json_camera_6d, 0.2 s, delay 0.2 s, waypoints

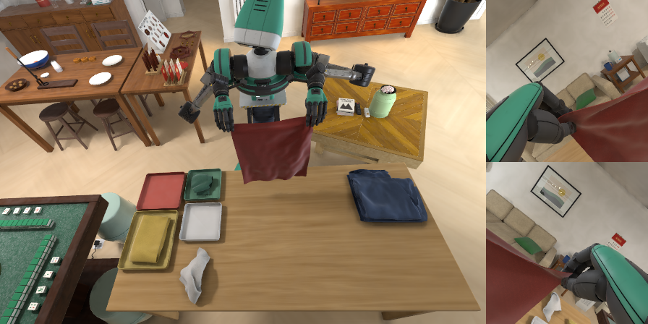R -51 -141 972, 16 94 30, 5 29 -95, 0, tips 14 53 122, 21 65 125, 4 65 125, -12 63 121, -27 65 109. L 266 -156 934, 0 95 31, 17 -30 94, 0, tips 15 -40 125, 23 -51 126, 4 -50 126, -13 -47 121, -28 -49 109. Base. Camera 1108, -9 -61 -79
{"right": {"position": [-0.051, -0.141, 0.972], "rotation": [0.986, -0.165, 0.004, 0.053, 0.292, -0.955], "gripper": 0.000, "thumb": [0.014, 0.053, 0.122], "index": [0.021, 0.065, 0.125], "middle": [0.004, 0.065, 0.125], "ring": [-0.012, 0.063, 0.121], "little": [-0.027, 0.065, 0.109]}, "left": {"position": [0.266, -0.156, 0.934], "rotation": [-0.985, -0.059, 0.164, 0.174, -0.304, 0.937], "gripper": 0.000, "thumb": [0.015, -0.040, 0.125], "index": [0.023, -0.051, 0.126], "middle": [0.004, -0.050, 0.126], "ring": [-0.013, -0.047, 0.121], "little": [-0.028, -0.049, 0.109]}, "base": [0.000, 0.000, 0.000]}

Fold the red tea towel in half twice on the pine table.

{"right": {"position": [-0.052, -0.152, 0.975], "rotation": [0.987, -0.161, 0.007, 0.051, 0.269, -0.962], "gripper": 0.000, "thumb": [0.015, 0.055, 0.122], "index": [0.021, 0.063, 0.125], "middle": [0.004, 0.065, 0.125], "ring": [-0.012, 0.064, 0.122], "little": [-0.027, 0.065, 0.109]}, "left": {"position": [0.264, -0.167, 0.935], "rotation": [-0.985, -0.057, 0.164, 0.174, -0.286, 0.942], "gripper": 0.000, "thumb": [0.017, -0.061, 0.118], "index": [0.020, -0.038, 0.121], "middle": [0.004, -0.043, 0.123], "ring": [-0.013, -0.047, 0.121], "little": [-0.027, -0.050, 0.109]}, "base": [-0.038, -0.005, -0.001]}
